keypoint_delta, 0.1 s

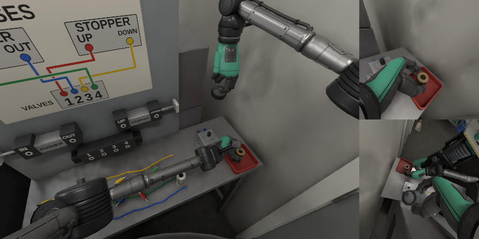R 148 324 486, -8 89 44, 10 45 -89, 46, tips 16 17 124, 24 78 126, 7 76 125, -10 43 56, -22 42 51. L 238 580 357, 73 68 -4, -5 0 -100, 31, tips 15 -22 125, 23 -69 126, 5 -67 126, -10 -43 56, -22 -42 51. Base. Head -2 47. Camera 640, 0 73 68, 100 0 0

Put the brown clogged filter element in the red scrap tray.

R500500500501506487498493513t503529493i498482497m500485496r500499500l500500500 L494482499500499494501499506t500504500i500495500m500494500r500501501l500501501 B500500500 E500500
